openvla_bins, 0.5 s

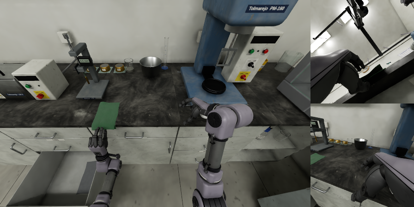R 136 47 567, -52 50 69, -1 -81 59, 78, tips 15 0 125, 25 93 126, 5 93 125, -11 40 66, -27 38 59. L -279 140 639, 0 -97 23, 0 23 97, 41, tips 15 -19 124, 23 -75 125, 5 -75 125, -11 -40 66, -27 -38 59. Base. Head 0 46. Camera 1370, 0 -70 -72

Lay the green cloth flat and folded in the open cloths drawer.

128 128 128 128 128 128 207 128 128 128 128 128 128 128 128 128 128 128 128 128 128 128 128 119 122 103 128 128 108 128 128 128 128 128 128 128 128 128 128 128 128 128 128 128 128 128 128 128 128
